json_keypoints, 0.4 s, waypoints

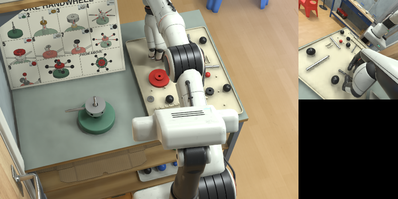R 694 -84 924, 14 1 -99, -98 -11 -14, 8, tips 24 46 155, 25 88 157, 9 62 105, -14 57 94, -30 56 84. Base. Camera -352 344 2333, 51 -19 -84, -30 -95 3
{"arm": {"points": [677.0, -85.9, 1042.6, 707.5, -82.8, 925.8, 680.1, -85.9, 921.8], "thumb": [24.2, 45.6, 154.5], "index": [25.4, 87.7, 157.0], "middle": [9.3, 61.7, 105.2], "ring": [-14.3, 57.0, 93.8], "little": [-30.3, 55.7, 84.5]}, "base": [0.0, 0.0, 0.000]}

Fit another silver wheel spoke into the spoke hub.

{"arm": {"points": [678.3, -85.5, 1023.0, 708.6, -82.2, 906.2, 681.3, -85.4, 902.3], "index": [25.4, 87.6, 156.9], "middle": [9.3, 61.8, 105.4], "ring": [-14.4, 57.0, 93.8], "little": [-29.9, 55.7, 84.6]}, "base": [0.0, 0.1, 0.000]}
